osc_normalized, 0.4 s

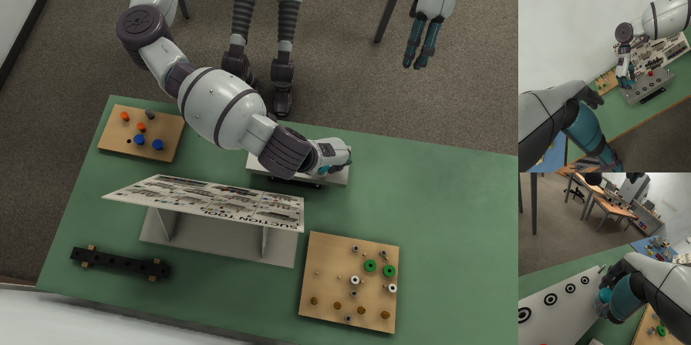R 749 297 903, 0 -1 -100, -47 88 0, 26, tips 21 36 153, 34 84 155, 9 81 154. L 481 443 1109, 0 0 -100, -100 0 0, 119, tips 21 14 152, 30 -130 154, 6 -130 154. Base. Camera 1112 233 1772, -35 -10 -93, -19 98 -3

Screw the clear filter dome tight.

[-0.001, -0.003, 0.001, -0.003, 0.001, -0.434, 0.81, 0.000, 0.000, 0.000, 0.006, -0.001, 0.000, 0.000, 0.000, -0.007, 0.000, 0.000, 0.000, 0.000, 0.000, 0.000, -1.00, 0.000, 0.000, 0.000, 0.000, 0.000, 0.000, 0.000, 0.000, 0.000, 0.000, 0.000, 0.000]
